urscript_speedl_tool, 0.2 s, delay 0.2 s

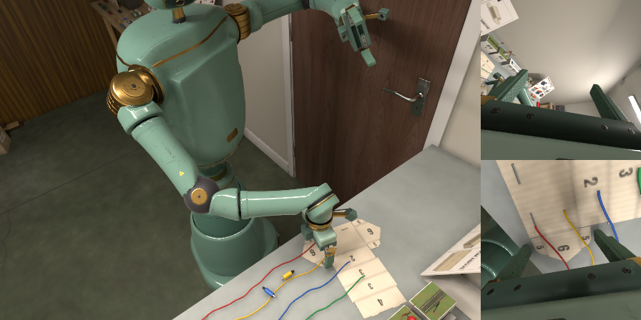R 111 857 519, 1 100 0, 30 -1 -95, 110. L 263 394 807, -2 0 -100, -37 -93 1, 110. Base. Camera 1737, -9 68 73, 99 13 0

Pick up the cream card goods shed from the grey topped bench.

speedl(in_tool([0.002, 0.001, 0.021, 0.00, 0.00, 0.02]), a=5) # right
rq_move(0) # right
speedl(in_tool([0.000, 0.000, 0.000, 0.00, 0.00, 0.00]), a=5) # left
rq_move(0) # left
set_base([0.000, 0.000, 0.00])
